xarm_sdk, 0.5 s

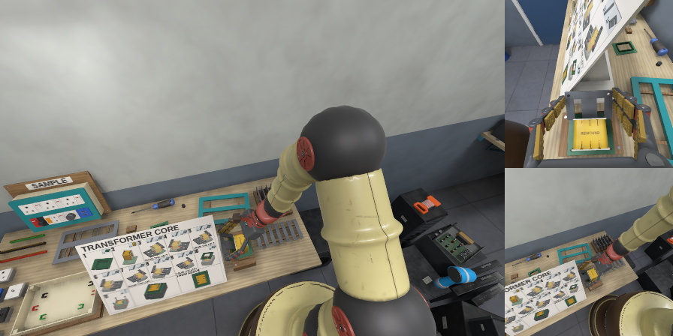R 375 200 875, -2 66 -75, 100 3 0, 95. Base. Camera 52 175 1668, 64 -15 -75, -22 -97 0
arm.set_servo_cartesian([375.1, 199.6, 875.0, -179.9, -41.4, 91.7])
arm.set_gripper_position(615)
base.move(0.0, 0.0, 0.0)

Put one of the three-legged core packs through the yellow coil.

arm.set_servo_cartesian([375.6, 198.1, 870.0, -180.1, -34.9, 91.7])
arm.set_gripper_position(585)
base.move(0.1, -0.2, 0.0)
